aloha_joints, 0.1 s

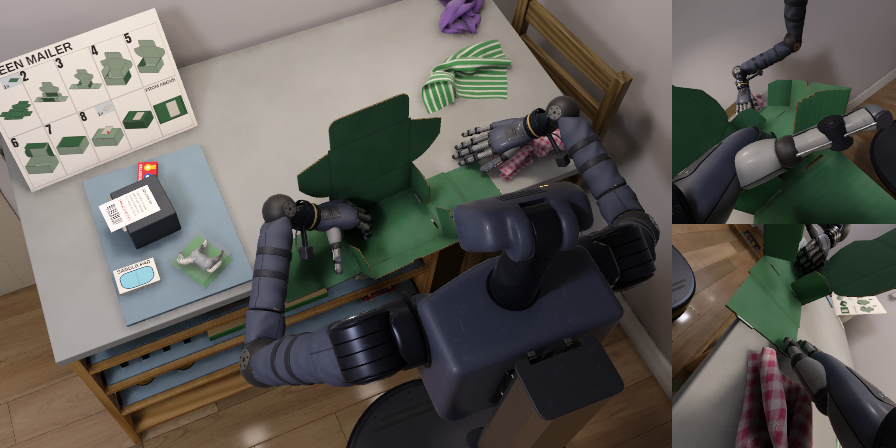R joints 23 38 -11 83 73 -77 -84, 557 -325 789, 30 -6 -95, 15 99 -2, 30, tips 55 104 74, 26 144 96, 4 153 102, -17 142 101, -40 123 85. L joints 23 29 -26 97 84 -82 -61, 448 97 810, -6 -26 -96, 3 97 -26, 62, tips 123 -4 33, 21 -80 125, 4 -81 125, -13 -81 121, -33 -82 110. Torso joints 669. Base. Camera -342 435 2307, 48 -18 -86, -35 -94 0
[0.409, 0.502, -0.461, 1.686, 1.461, -1.432, -1.065, 0.64, 0.123, -0.004, 0.033, 0.021, -0.080, 0.125, 0.004, -0.081, 0.125, -0.013, -0.081, 0.121, -0.033, -0.082, 0.110, 0.403, 0.671, -0.189, 1.447, 1.268, -1.352, -1.471, 0.31, 0.055, 0.104, 0.074, 0.026, 0.144, 0.096, 0.004, 0.153, 0.102, -0.017, 0.142, 0.101, -0.040, 0.123, 0.085, 0.669, 0.000, 0.000, 0.000]

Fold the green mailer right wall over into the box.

[0.412, 0.496, -0.465, 1.655, 1.470, -1.442, -1.071, 0.64, 0.122, -0.001, 0.031, 0.021, -0.080, 0.125, 0.004, -0.080, 0.125, -0.013, -0.081, 0.121, -0.033, -0.082, 0.110, 0.365, 0.691, -0.175, 1.484, 1.277, -1.352, -1.467, 0.31, 0.056, 0.104, 0.074, 0.028, 0.142, 0.098, 0.005, 0.153, 0.101, -0.017, 0.145, 0.098, -0.040, 0.122, 0.085, 0.669, 0.000, 0.000, 0.000]
